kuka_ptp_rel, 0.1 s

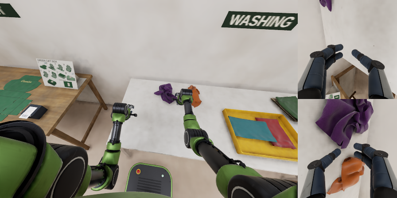R joints -2 31 61 1 -84 -7, 766 -176 72, 73 13 -67, 67 11 74, 31, tips 0 -25 146, 12 23 146, -12 24 146. L joints 2 -4 118 1 -105 -7, 540 220 126, 74 -8 -66, -66 7 -75, 21, tips 0 19 146, 12 -19 147, -12 -18 147. Torso joints 642. Base. Head 8 52. Camera 108 10 861, 61 9 -79, 14 -99 0

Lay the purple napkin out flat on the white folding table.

R: PTP_REL {A1 -0.25, A2 0.34, A3 -0.73, A4 -0.26, A5 0.65, A6 0.25}
L: GRIP(20.6)
